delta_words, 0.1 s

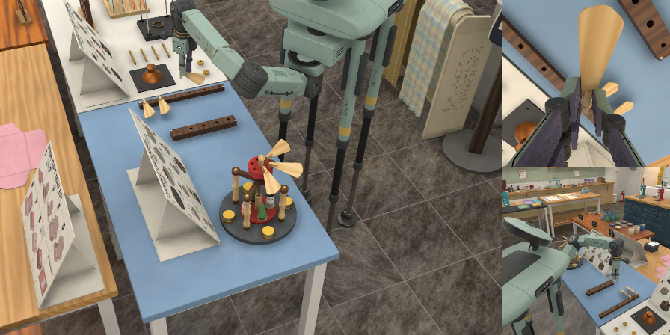R -216 1234 1784, -4 100 2, -31 0 -95, 12. Base. Camera 1430, 2 70 72, 100 -2 0

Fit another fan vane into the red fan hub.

R right 20 up 22 near 27 ccw 10 tipright 1 close 4 B500500500
